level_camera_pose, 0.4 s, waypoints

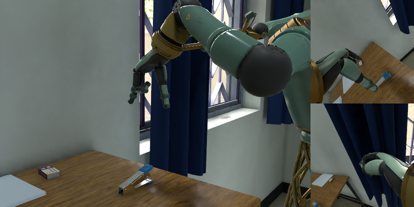R 169 5 1053, -59 44 -68, -76 -1 65, 0, tips 28 65 79, 24 93 102, 4 33 54. L -16 109 681, -5 100 -7, 78 -1 -63, 60, tips 13 10 103, 13 -87 104, 6 -36 63. Camera 291, 0 16 99, 100 0 0
R542501513441544432424499565000t500500500i500500500m500500500 L496527420495600493578499437060t500500500i500500500m500500500

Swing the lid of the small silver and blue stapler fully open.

R536509499451555432414480547000t500501500 L495527420495600493578499437036t500482502i500517501
